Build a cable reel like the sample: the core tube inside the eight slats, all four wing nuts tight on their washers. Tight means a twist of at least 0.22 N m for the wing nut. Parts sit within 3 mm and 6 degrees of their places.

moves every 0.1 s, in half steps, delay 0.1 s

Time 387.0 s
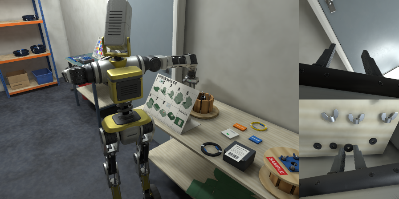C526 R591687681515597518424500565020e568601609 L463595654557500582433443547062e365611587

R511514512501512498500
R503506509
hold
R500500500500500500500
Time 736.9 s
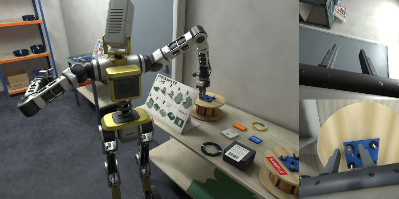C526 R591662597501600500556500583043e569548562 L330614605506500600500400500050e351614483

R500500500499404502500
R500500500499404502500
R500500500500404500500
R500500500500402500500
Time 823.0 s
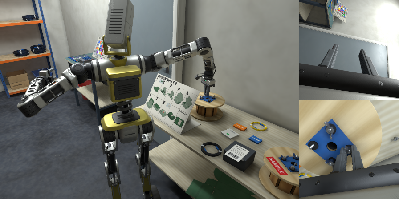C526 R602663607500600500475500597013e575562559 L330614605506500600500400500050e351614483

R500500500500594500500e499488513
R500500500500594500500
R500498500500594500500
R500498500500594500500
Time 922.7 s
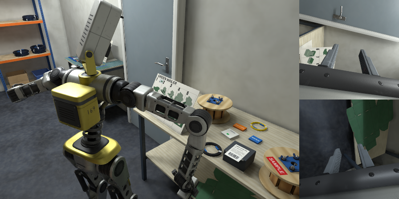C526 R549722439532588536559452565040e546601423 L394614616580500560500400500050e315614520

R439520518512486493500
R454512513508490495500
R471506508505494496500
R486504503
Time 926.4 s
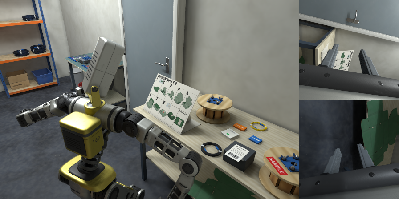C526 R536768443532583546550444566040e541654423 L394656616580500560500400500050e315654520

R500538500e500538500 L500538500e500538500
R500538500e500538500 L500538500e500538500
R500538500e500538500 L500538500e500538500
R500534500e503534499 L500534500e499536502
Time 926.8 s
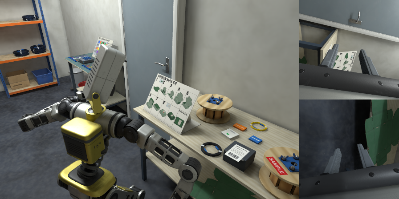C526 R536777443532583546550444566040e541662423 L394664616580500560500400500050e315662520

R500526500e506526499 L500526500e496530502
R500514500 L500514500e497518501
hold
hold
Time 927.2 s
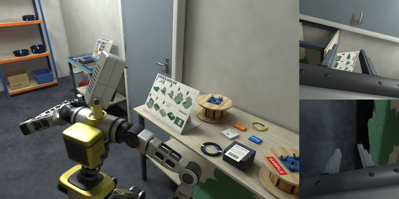C526 R536781443532583546550444566040e542668423 L394669616580500560500400500050e315669520

hold
R500502500 L500502500
hold
R500502500 L500502500
R500508500e500508500 L500508500e500508500
R500518500e500518500 L500518500e500518500
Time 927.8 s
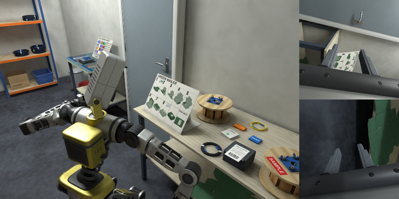C526 R536781443532583546550444566040e542668423 L394669616580500560500400500050e315669520

R500528500e500528500 L500528500e500528500
R500538500e500536500 L500538500e500536500
R500546500e499546502 L500546500e500544500
R500554500e497552501 L500554500e503550499
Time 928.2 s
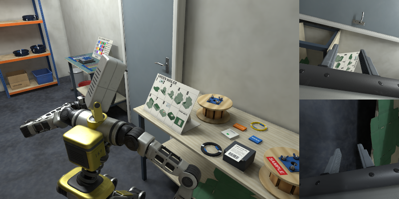C526 R536787443532583546550444566040e542674423 L394675616580500560500400500050e315674520

R500548500e497548501 L500548500e503548499
R498542499e500542500 L500542500e500542500
R502542501e500542500 L500542500e500542500
R500542500e500540500 L500542500e500542500
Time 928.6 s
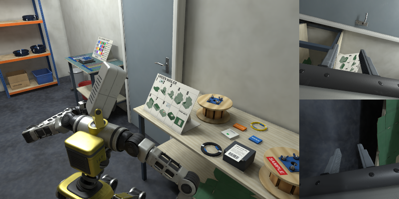C526 R536798443532583546550444566040e541684424 L394685616580500560500400500050e315684520

R500542500e500540500 L500542500e500540500
R500540500e500538500 L500540500e500540500
R500538500e500538500 L500538500e500538500
R500536500e500536500 L500536500e500538500
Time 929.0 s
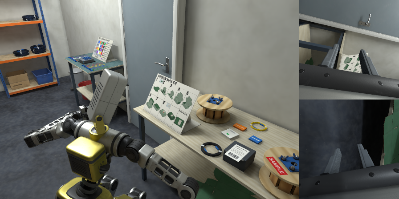C526 R536807443532583546550444566040e541693423 L394694616580500560500400500050e315693520

R500536500e500536500 L500538500e500538500
R500536500e500536500 L500538500e500536500
R500536500e500536500 L500536500e500536500
R500538500e500536500 L500536500e499536502
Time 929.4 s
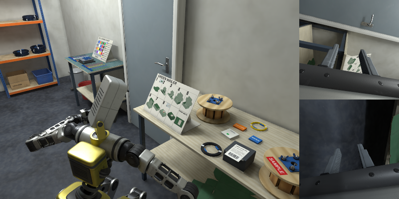C526 R536814443532583546550444566040e541701423 L394702616580500560500400500050e315701520

R500540500e500540500 L500538500e499538502
R500540500e502540501 L500540500e500540500
R500538500e502538501 L500538500e500540500
R500540500e500538500 L500540500e500540500
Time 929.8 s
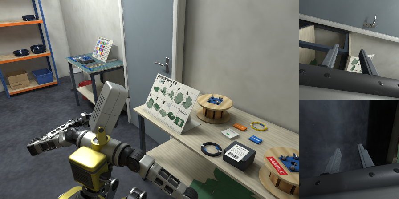C526 R536823443532583546550444566040e541709424 L394710616580500560500400500050e315709520

R501540498e500538500 L500540500e500540500
R500540500e500538500 L500540500e500540500
R500538500e500538500 L500540500e500540500
R500536500e501536498 L500536500e499536502
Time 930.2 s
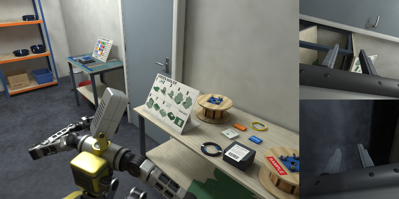C526 R536831443532583546550444566040e541718424 L394719616580500560500400500050e315718520

R500528500e504530498 L500528500e496532502
R500518500e504518498 L500518500e496522502
Re502508501
hold
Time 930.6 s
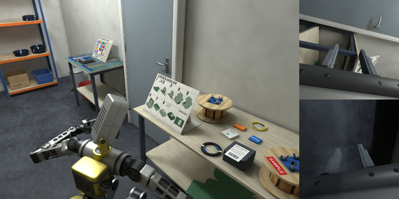C526 R536837443532583546550444566040e542724423 L394725616580500560500400500050e315725520

hold
hold
hold
R504500505503500499500
R510496511508500495505
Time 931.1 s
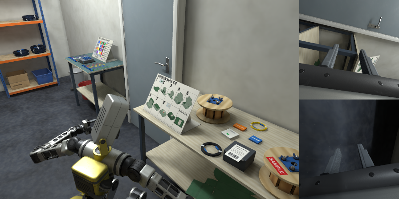C526 R536838443532583546550444566040e542724423 L394725616580500560500400500050e315725520

R516490520511500490500
R522486529515500488500
R528482537520500484500
R532478542524502482500
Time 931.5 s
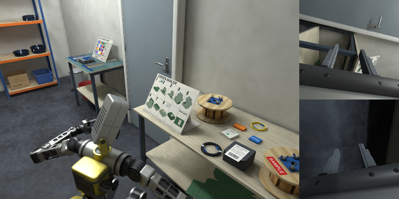C526 R539836447537577552546437562045e542725423 L394725616580500560500400500050e315725520

R534476543524502482500
R534476543524500482505
R534478543525500480500
R534478543525502480500
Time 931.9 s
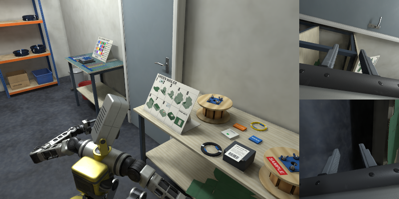C526 R547831456547562563537421549050e541727424 L394725616580500560500400500050e315725520

R535476542525502480500
R535476542524500482505
R535474542525500483500
R533472541525502483500
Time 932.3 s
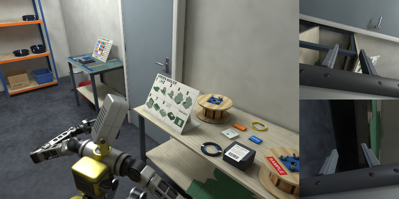C526 R554826465555542572525409534055e539732425 L394725616580500560500400500050e315725520

R532474539525502480500
R530476538522500481504
R528478535521500483500
R525480528519502486500
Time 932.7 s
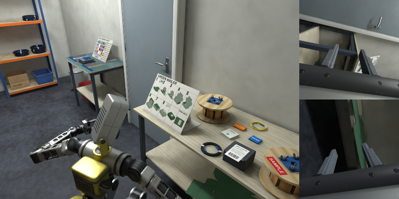C526 R561820474559521578513402517059e537737427 L394725616580500560500400500050e315725520

R516488523514502490500e496518517
R510492514509500494500
hold
hold
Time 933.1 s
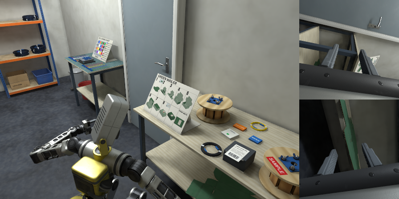C526 R565817479561507579505400506059e536741430 L394725616580500560500400500050e315725520

R500500500
hold
R502500501500500500496
R506504506501500498500
R512508515502500497486
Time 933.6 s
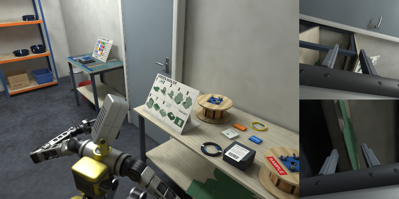C526 R565817479561507579504400505055e536741430 L394725616580500560500400500050e315725520

R525512531505500496500
R537514546505500496488
R545512555505502496500
R546510558505502496496
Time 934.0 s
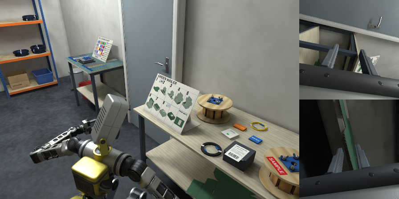C526 R572819487561502579501400502029e534746434 L394725616580500560500400500050e315725520

R538506551
R528502537
R517500518
hold
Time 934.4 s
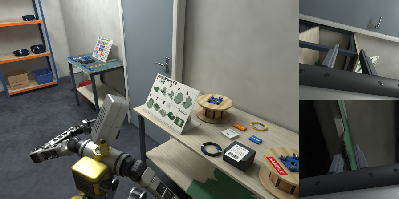C526 R579820496561500579500400500025e533750441 L394725616580500560500400500050e315725520

R500500500
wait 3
R498500499
hold
hold
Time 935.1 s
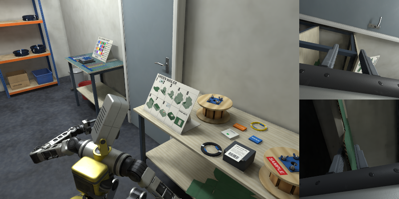C526 R579820496561500579500400500025e533750441 L394725616580500560500400500050e315725520

hold
R500500500500500500475
hold
hold
hold
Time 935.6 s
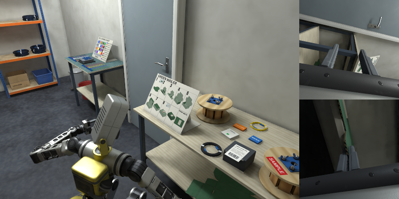C526 R579820496561500579500400500002e533750441 L394725616580500560500400500050e315725520

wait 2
R492500509500502500500
R482502524500504500500
R466502542500510500500e497506515
R450502558500514500500e493512522
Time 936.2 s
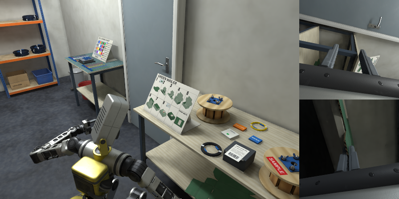C526 R577821500564500577500400500002e533750441 L394725616580500560500400500050e315725520

R438502574500516500500e485522526
R432502583500516500500e477530533
R434502576500516500500e474532536
R443502563502514501500
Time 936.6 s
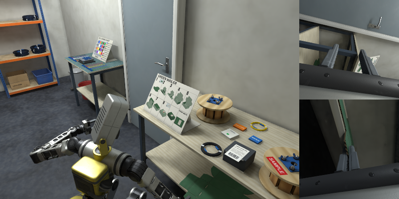C526 R564821515574500567500400500003e530754447 L394725616580500560500400500050e315725520

R461500546499510502500
R475500531499506502500
R489500514
R497500505
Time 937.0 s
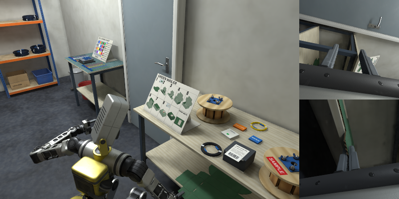C526 R556821524579500561500400500002e525760453 L394725616580500560500400500050e315725520

hold
hold
hold
R500500500500498500528
hold
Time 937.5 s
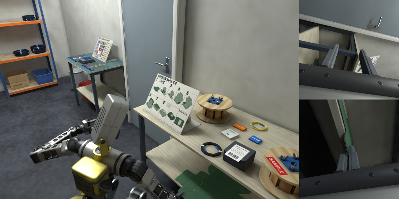C526 R556821524579500562500400500002e525760453 L394725616580500560500400500050e315725520

hold
hold
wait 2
R501500491
R500500481500498500506
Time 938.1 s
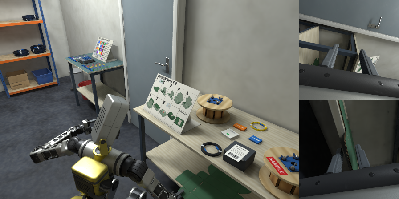C526 R556821524578500562500400500030e525760453 L394725616580500560500400500050e315725520

R501500465500496500500
R502500453500496500500
R504500438500494500500
R503498433500492500504
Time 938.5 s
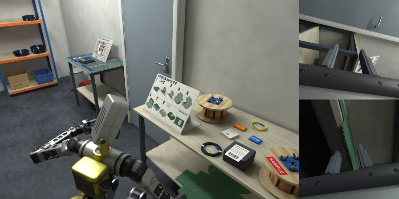C526 R556821516577500564500400500036e526758449 L394725616580500560500400500050e315725520

R503498426500492500500e517476463
R501496425499492502511e517474466
R500492426496490502500
R496490428495490504518
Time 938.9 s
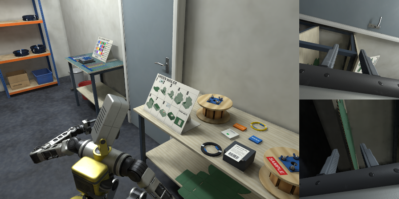C526 R557820500572501569501400501051e530753440 L394725616580500560500400500050e315725520

R495490427494490506500
R492490428493490507517
R492490428491490506500
R491490430490490508513
